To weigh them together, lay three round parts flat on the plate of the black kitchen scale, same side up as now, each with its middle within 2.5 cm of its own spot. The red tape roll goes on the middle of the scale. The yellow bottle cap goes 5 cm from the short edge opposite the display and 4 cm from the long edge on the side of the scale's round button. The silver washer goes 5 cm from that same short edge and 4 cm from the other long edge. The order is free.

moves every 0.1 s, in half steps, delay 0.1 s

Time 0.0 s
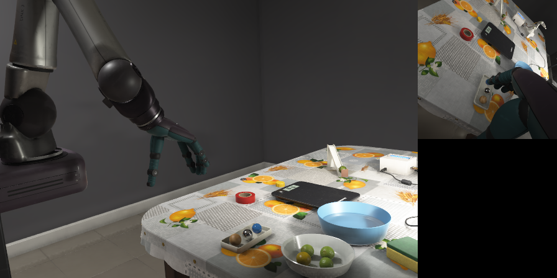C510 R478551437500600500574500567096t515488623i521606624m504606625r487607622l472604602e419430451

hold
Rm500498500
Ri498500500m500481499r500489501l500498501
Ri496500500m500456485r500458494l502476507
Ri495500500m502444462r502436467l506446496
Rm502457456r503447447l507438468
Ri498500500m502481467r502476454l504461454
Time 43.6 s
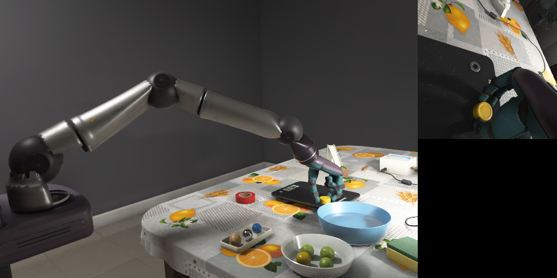C510 R577590494502600500597498523030t516522624i524566626m506568625r490542557l478541552e468508491

Rt499496500i500505500r500498506
Rl500500503
Rt499493500i499505500m501505500r500500504l501498504
R497496500t499493500r500500502
Rt500493500r500500502l501499503
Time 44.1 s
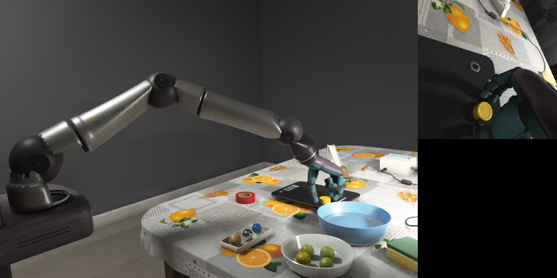C510 R577590494502600500597498523042t515517624i524574626m506573625r490540563l478541556e468508491

Rt500497500r500500502
Rt500504500r500500502
R499496499t500505500
hold
hold
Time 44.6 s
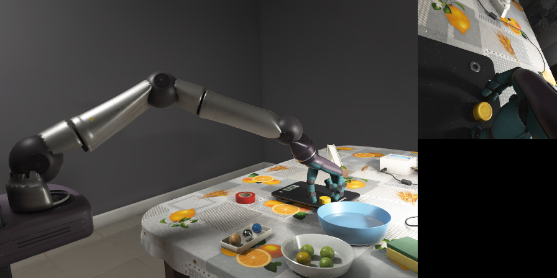C510 R577590494502600500597498523048t515515624i523577626m507577625r490540566l479539559e467507491

R497494500t500501500
R497490500
R496480501500498500500
R493470501500496500500m500501500
R486462505
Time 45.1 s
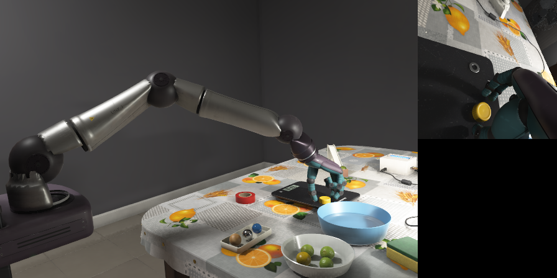C510 R577588494502600500597498524047t515516624i523578626m507577625r490540566l479539559e467506491

R477458508501494501500t500498500i500502500m500502500
R464456514501492501500
R454454518500492500500t500497500i500503500m500503500
R441460525500490500500
R433466527500490500500t500496500i500504500m500504500
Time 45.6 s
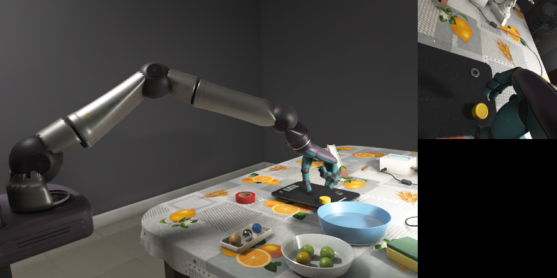C510 R572581496501600501596499528050t515514624i523579626m507579626r490540566l479539559e463500492

R425474529500490500500
R421480530500490500500t500496500i500504500m500504500e446442504
R417488531499490501500e446444501
R414494531499488501500t500496500i500503500m500504500
R411498534500488503500
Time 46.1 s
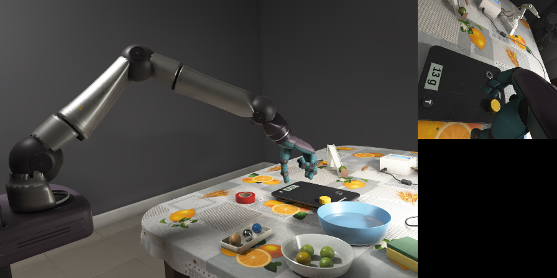C510 R558576503502600501594498534060t515510624i523584626m507584625r490540566l479539559e452488494

R411502537501488501500t500496500i500504500m500503500
R414508537501490501500
R417514534500490500500t501496500i500504500m500503500
R418518533500490500500
R421520530500490500500t500496500i500503500m500504500
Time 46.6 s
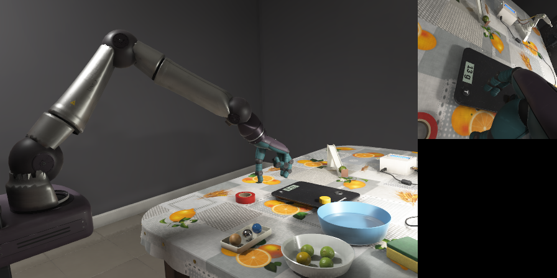C510 R541577510501600501591499541069t515505624i524589626m507588625r490540566l479539559e442479493

R427522527500490500500
R434524526499490501500t500497500i500504500m499504500e482480484
R443528521499492501500t500498500e492484483
R453528517500492500500t500497500i500503500m500503500e501490480
R463530510501494501500t500498500e509496483
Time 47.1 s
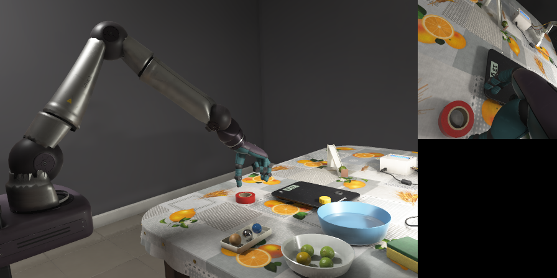C510 R527581516501600500588499547079t515500624i524594626m506594626r490540566l479539559e436474490

R471530507501494501500
R483524505
R491518503
hold
hold
